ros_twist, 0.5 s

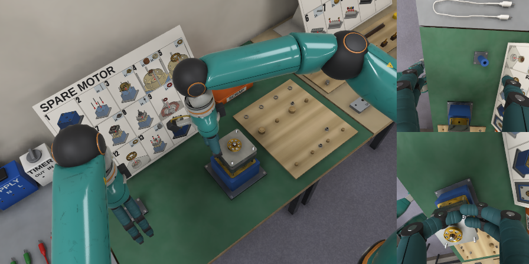R 566 -20 128, -9 -6 -99, 83 -55 -4, 0, tips 0 -9 129, 12 4 129, -12 10 131. L 596 225 172, 0 0 -100, 97 -25 0, 126, tips 0 76 146, 12 -74 147, -12 -74 147. Base. Camera 277 262 778, 44 -36 -82, -75 -65 -11

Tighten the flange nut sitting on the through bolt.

right_twist: {linear: {x: 0.005, y: -0.014, z: -0.001}, angular: {x: -0.18, y: -0.11, z: -2.08}}
right_gripper: {position: 0.000}
right_thumb: {thumb_x: 0.000, thumb_y: 0.000, thumb_z: 0.000}
right_index: {index_x: 0.000, index_y: 0.000, index_z: 0.000}
right_middle: {middle_x: 0.000, middle_y: 0.000, middle_z: 0.000}
left_twist: {linear: {x: 0.000, y: 0.000, z: 0.000}, angular: {x: 0.00, y: 0.00, z: 0.00}}
left_gripper: {position: 0.126}
left_thumb: {thumb_x: 0.000, thumb_y: 0.000, thumb_z: 0.000}
left_index: {index_x: 0.000, index_y: 0.000, index_z: 0.000}
left_middle: {middle_x: 0.000, middle_y: 0.000, middle_z: 0.000}
cmd_vel: {linear: {x: 0.000, y: 0.000}, angular: {z: 0.000}}
